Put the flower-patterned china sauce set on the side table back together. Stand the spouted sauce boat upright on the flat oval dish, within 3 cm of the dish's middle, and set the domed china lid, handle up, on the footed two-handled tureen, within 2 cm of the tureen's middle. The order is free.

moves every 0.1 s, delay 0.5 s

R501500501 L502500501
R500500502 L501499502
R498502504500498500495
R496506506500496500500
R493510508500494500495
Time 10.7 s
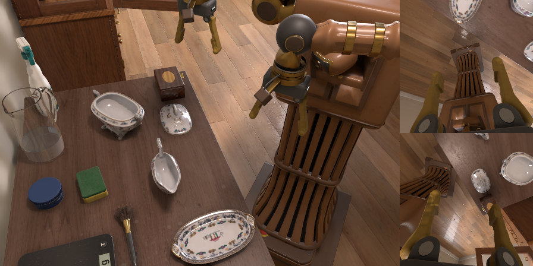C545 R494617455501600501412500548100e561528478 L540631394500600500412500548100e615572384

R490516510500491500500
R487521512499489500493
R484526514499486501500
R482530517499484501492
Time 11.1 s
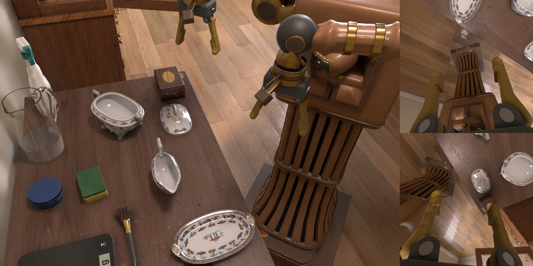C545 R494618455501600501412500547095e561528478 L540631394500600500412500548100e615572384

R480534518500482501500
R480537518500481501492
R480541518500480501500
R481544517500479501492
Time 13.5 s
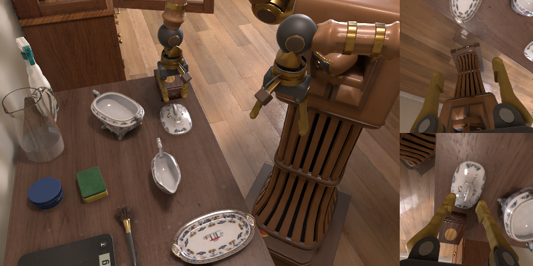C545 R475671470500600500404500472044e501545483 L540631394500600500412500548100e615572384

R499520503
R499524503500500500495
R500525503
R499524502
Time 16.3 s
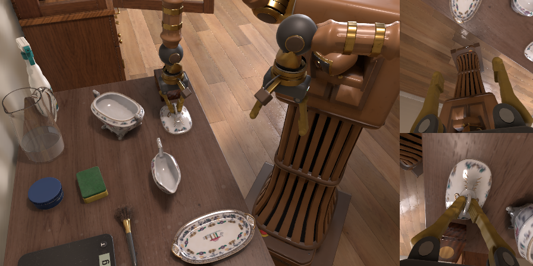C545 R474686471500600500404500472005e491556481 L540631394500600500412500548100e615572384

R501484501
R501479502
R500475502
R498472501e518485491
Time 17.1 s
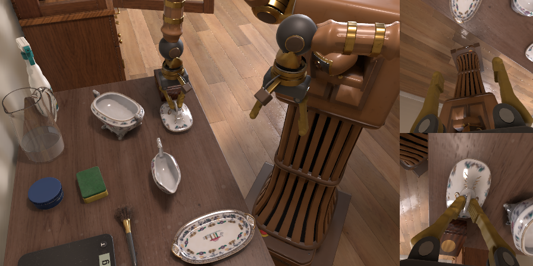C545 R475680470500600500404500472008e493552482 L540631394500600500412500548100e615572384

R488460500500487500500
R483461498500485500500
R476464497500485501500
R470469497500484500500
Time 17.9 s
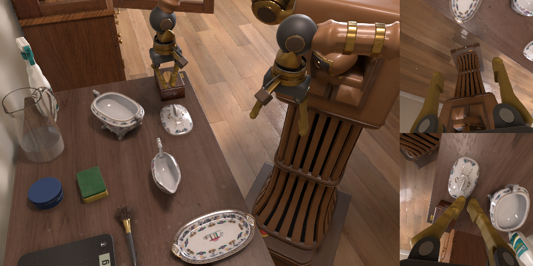C545 R470658469500600499409500458003e507539489 L540631394500600500412500548100e615572384

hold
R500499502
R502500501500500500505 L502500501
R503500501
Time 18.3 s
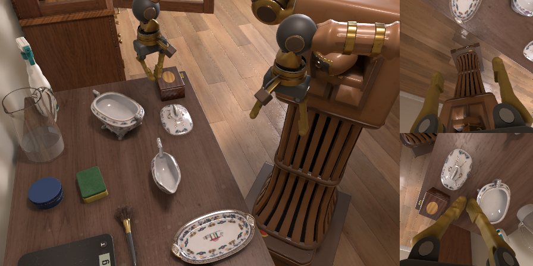C545 R460651468500600500417500444003e507538493 L540631394500600500412500548100e615572384

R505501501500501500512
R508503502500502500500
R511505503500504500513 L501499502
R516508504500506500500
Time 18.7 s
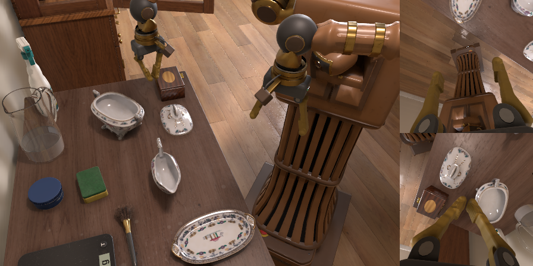C545 R459651468500600500418500443003e506539493 L540631394500600500412500548100e615572384

R520511504500507500500
R524515504500509500500
R525519504500510500500
R525524504500511501500
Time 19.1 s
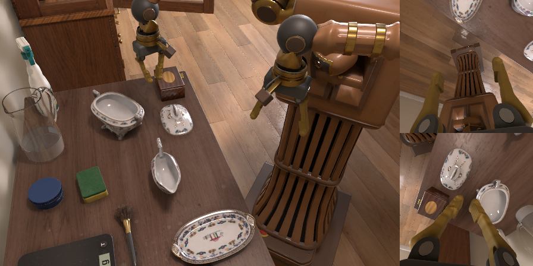C545 R460652467501600500417501444018e506539493 L540631394500600500412500548100e616572383

R523529505500512500500
R520533504500512500500
R516536503500512500500
R511537503500510500500
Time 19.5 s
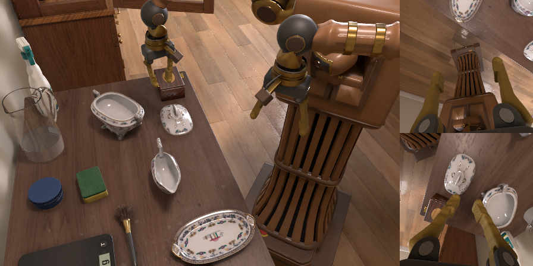C545 R467656468501600500413501451028e507538491 L540631394500600500412500548100e616572383

R507537503
R504534503
R502532502
R501527502499500501500
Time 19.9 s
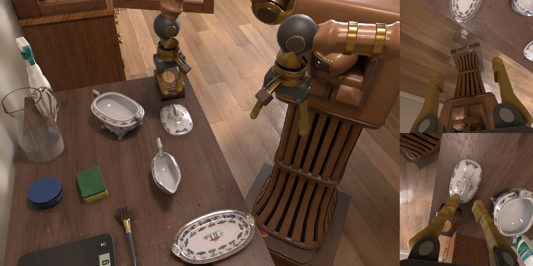C545 R474666469500600500407501463028e505541486 L540631394500600500412500548100e616572383

R500523502
R500517503
R500512502
R500507502
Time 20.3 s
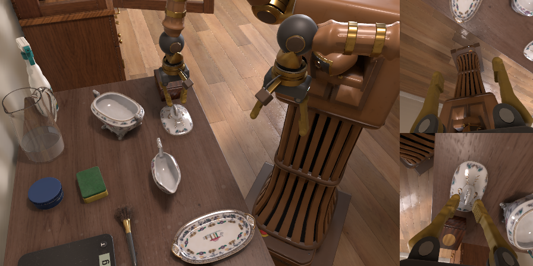C545 R476678469501600501405501470028e498548482 L540631394500600500412500548100e616572383

hold
hold
hold
R500499502500500500492
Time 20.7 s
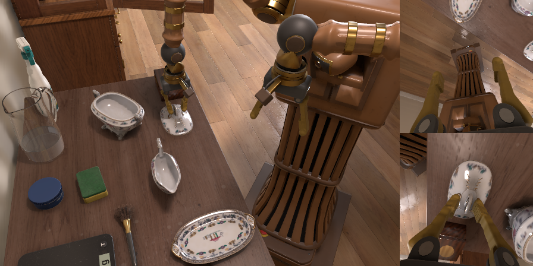C545 R476685469500600500405500470028e492555480 L540631394500600500412500548100e616572383

R498499502
R497499502500500500476
R497499502
hold
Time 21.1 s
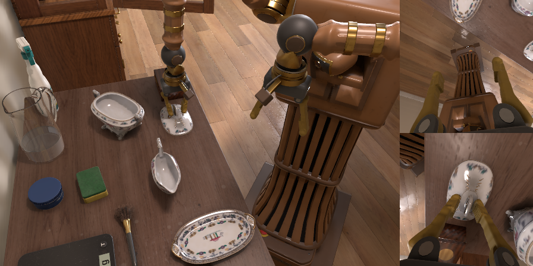C545 R476687469500600500405500470028e491557479 L540631394500600500412500548100e616572383

hold
hold
hold
hold
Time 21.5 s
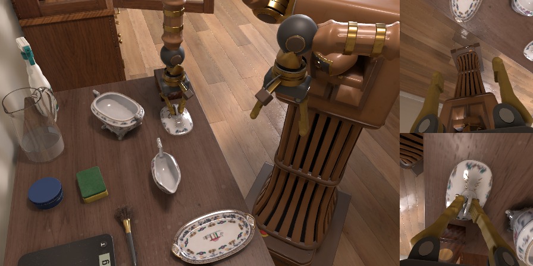C545 R475687469500600500405500470007e491557480 L540631394500600500412500548100e616572383

hold
R499499501
R499498501
R499496501
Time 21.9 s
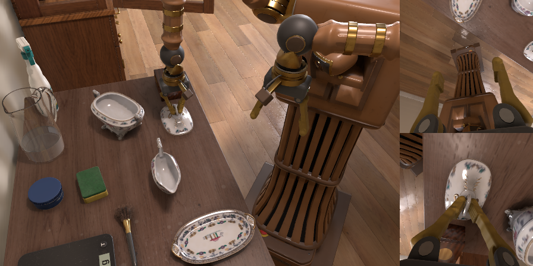C545 R475687469500600500405500469005e491557480 L540631394500600500412500548100e616572383

R499494502
R500492502
R500490502
R501490501
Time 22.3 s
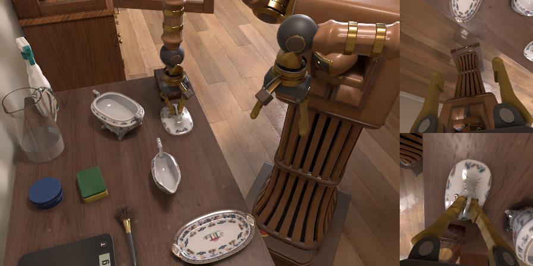C545 R475686469500600500405500470005e491557480 L540631394500600500412500548100e616572383

R501490501
R501491501
hold
hold
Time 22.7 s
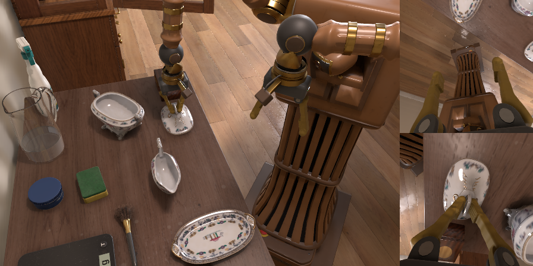C545 R475685469500600500405500470005e491556480 L540631394500600500412500548100e616572383

R500497502
hold
hold
hold
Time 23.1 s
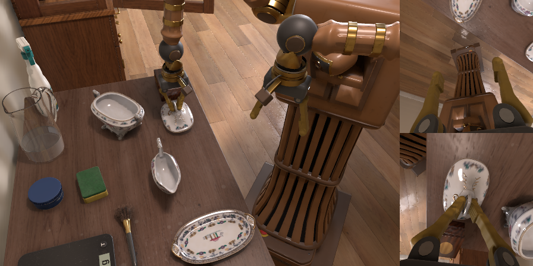C545 R475682469500600500405500470005e493553481 L540631394500600500412500548100e616572383

hold
hold
R501497502
R501495502
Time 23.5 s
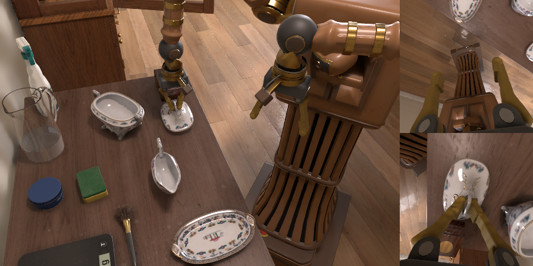C545 R475682469500600500405500470005e494553481 L540631394500600500412500548100e616572383

R501493501
R500490501
R500487501
R500484502
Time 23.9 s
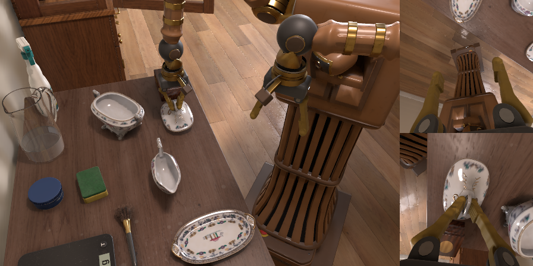C545 R475682469500600500405500470005e494553481 L540631394500600500412500548100e616572383

R500482502
R499479502
R499477501
R498475501500497500500
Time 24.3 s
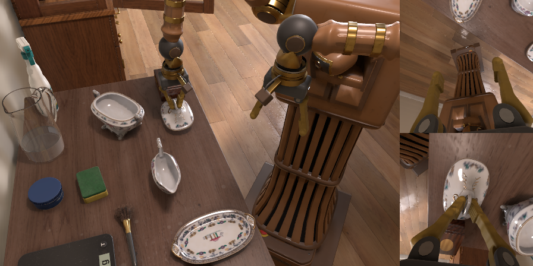C545 R475680469500600500405500470005e495552481 L540631394500600500412500548100e616572383

R497474501500495501500
R496473502500492501500e514490496
R494472501499491502500e513491497
R491472501499490502500
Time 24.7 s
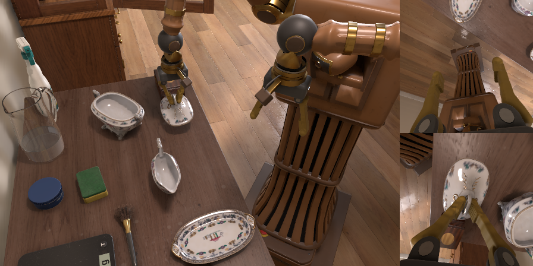C545 R475674469500600500405500470005e498548483 L540631394500600500412500548100e616572383

R487471500499490502500
R482472500499489501500
R477474498499489501500
R473478498499489501500
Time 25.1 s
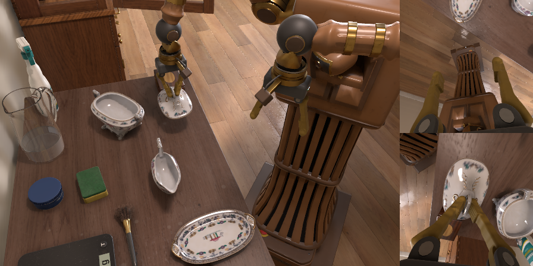C545 R473666469500600499407499464005e503542486 L540631394500600500412500548100e616572383

R471482498499489502500
R469487498499489502500
R468491497498489502500
R468494496498489502500
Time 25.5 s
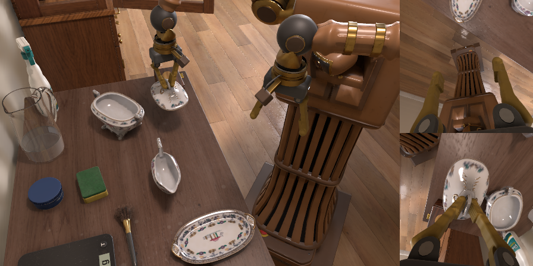C545 R469658468498600498411497454005e508538490 L540631394500600500412500548100e616572383

R468496496499489502500
R468498496499489503500
R468499497499489502500
R469501497499490502500
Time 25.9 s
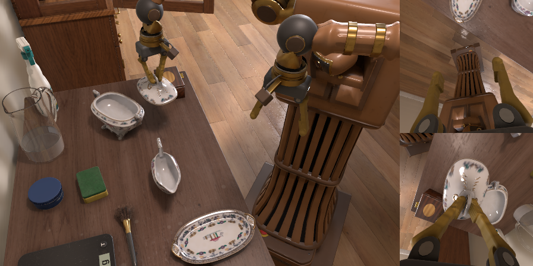C545 R460652467497600497418496443005e507538494 L540631394500600500412500548100e616572383

R470501498498490502500
R473503498499491502500
R475504497499491502500
R477505498499492502500
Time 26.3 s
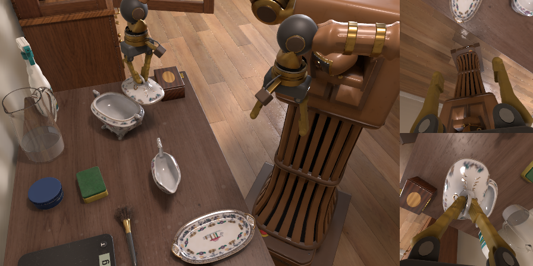C545 R449652465496600495426494433005e501542497 L540631394500600500412500548100e616572383

R479506499499493502500
R482507500
R485508501
R488509501
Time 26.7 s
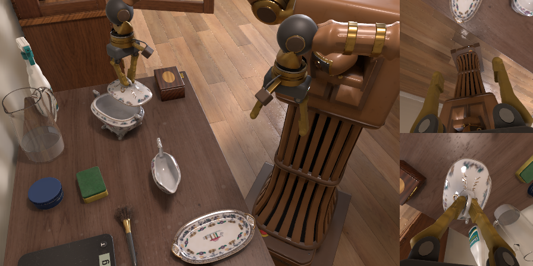C545 R439653464495600493434492426005e495547499 L540631394500600500412500548100e616572383

R491509500
R494507501
R497505501
R499504501500499500500
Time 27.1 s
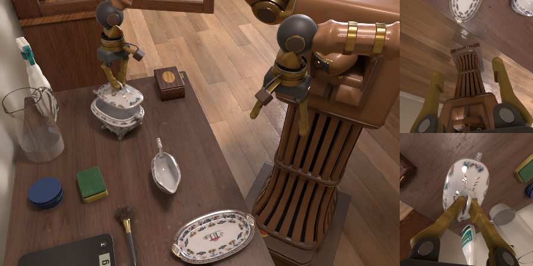C545 R432655463495600492439490421005e490552500 L540631394500600500412500548100e616572383

hold
R501501502
hold
hold
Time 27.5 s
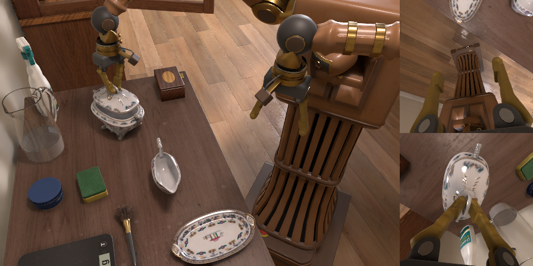C545 R429659462494600492440490421005e487556499 L540631394500600500412500548100e616572383

hold
hold
hold
hold
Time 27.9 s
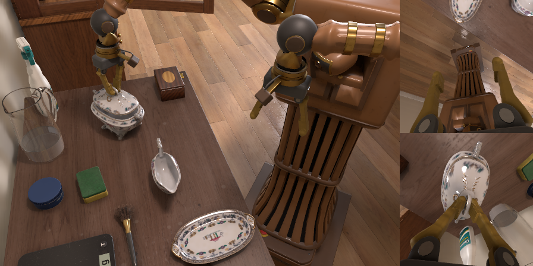C545 R428660462495600492440490420005e486558499 L540631394500600500412500548100e616572383

R502498501
hold
hold
R502498502500500501500
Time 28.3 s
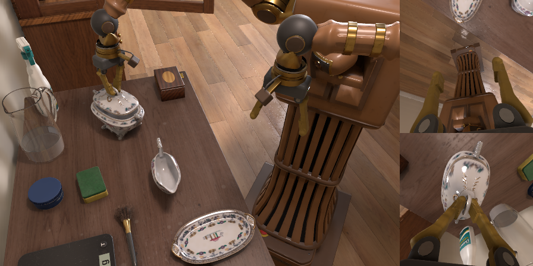C545 R428660462495600492440490420005e486558499 L540631394500600500412500548100e616572383

R501500502499500502500
R501501501
R501502501499501502500
R501503501499501502500
R501504501
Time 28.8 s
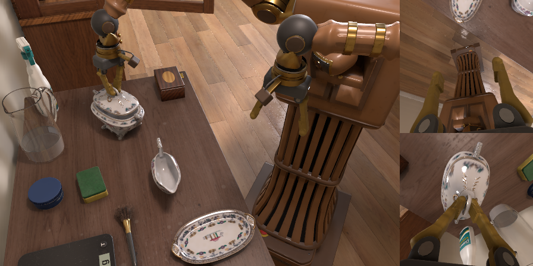C545 R429660462495600492440490420005e486558498 L540631394500600500412500548100e616572383

R501504501
R502503502
R502502502
R502501502
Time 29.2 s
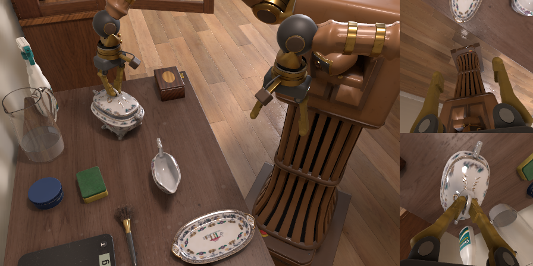C545 R429661462493599491440488421005e486558499 L540631394500600500412500548100e616572383

R501501502
R501501501
R501501501
R501500501
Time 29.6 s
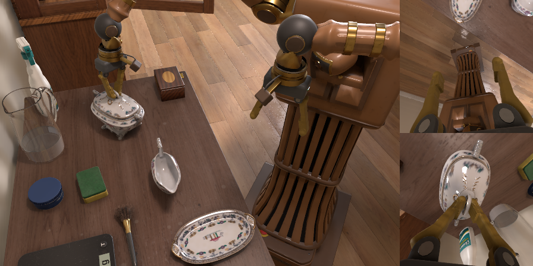C545 R429663462492599490440487421005e486558498 L540631394500600500412500548100e616572383

R501500502
R502498502 L502500501
hold
hold
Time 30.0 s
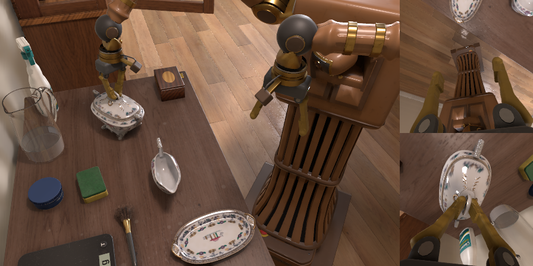C545 R429664462492599490440487421005e485559498 L540631394500600500412500548100e616572383

R501498502
hold
L501499502
hold
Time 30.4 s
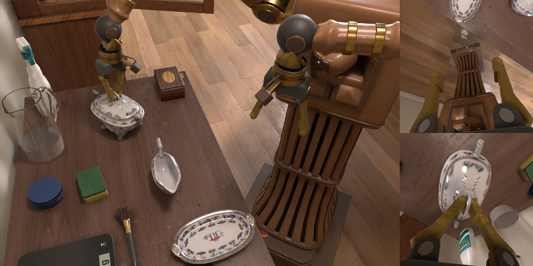C545 R429665462492599490440487421005e485559498 L540631394500600500412500548100e616572383

R501499502
R501500502500500501514
R501500503500500501506
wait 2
R501498502500500500516
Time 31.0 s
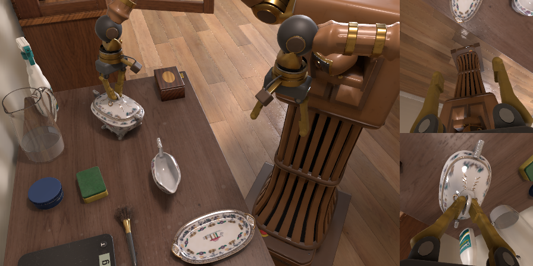C545 R429665462492599490440487421005e485559498 L540631394500600500412500548100e616572383

hold
hold
hold
hold
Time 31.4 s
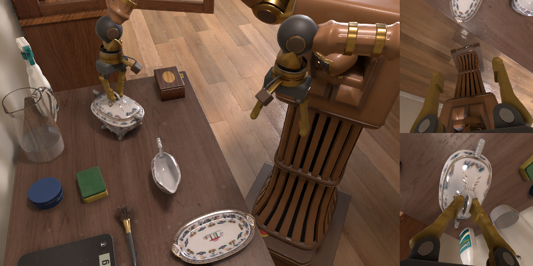C545 R429665462491599490440487421012e485559498 L540631394500600500412500548100e616572383

hold
R501497502 L502499501
R501495502
R502491502 L504499500
R502487502 L506499500
R503482502 L508499498
